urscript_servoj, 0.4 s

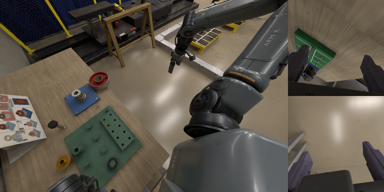R joints 23 135 -56 117 -50 26 113, 201 -620 1022, 0 1 -100, -29 -96 -1, 94. L joints 118 19 -123 135 -70 43 11, 201 188 989, -53 37 -76, -15 -93 -35, 94. Torso joints 397. Base. Head -66 60. Camera 187 -61 1514, 20 -45 -87, -91 -41 0
servoj([0.4075, 2.3566, -0.9744, 2.0446, -0.8713, 0.4585, 1.9728]) # right
rq_move(1) # right
servoj([2.0582, 0.3294, -2.1382, 2.3536, -1.2135, 0.7444, 0.1945]) # left
rq_move(0) # left
set_torso([0.397])
set_base([0.000, 0.000, 0.0000])
set_head([-1.1505, 1.0517])

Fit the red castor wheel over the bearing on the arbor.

servoj([0.4066, 2.3564, -0.9738, 2.0460, -0.8722, 0.4579, 1.9738]) # right
rq_move(0) # right
servoj([2.0584, 0.3308, -2.1385, 2.3557, -1.2134, 0.7434, 0.1953]) # left
set_base([0.014, -0.003, -0.2220])
set_head([-1.1490, 1.0515])
